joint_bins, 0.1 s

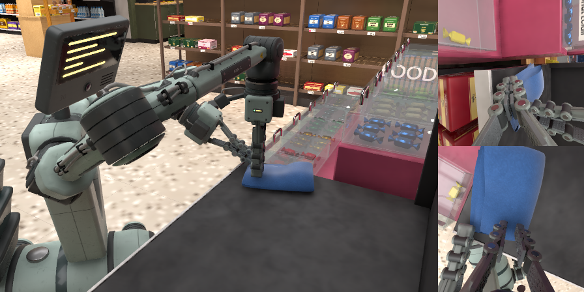R joints 144 49 -123 98 124 -99 68, 487 -266 988, -2 -3 -100, -46 -89 3, 16. L joints 100 5 -78 115 48 -89 -9, 497 -188 972, 74 -39 -54, 48 -25 84, 0. Torso joints 233. Camera 243 -920 1350, 21 89 -41, 97 -24 -1

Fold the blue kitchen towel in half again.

128 126 127 127 129 129 128 34 128 128 128 128 128 128 128 0 128
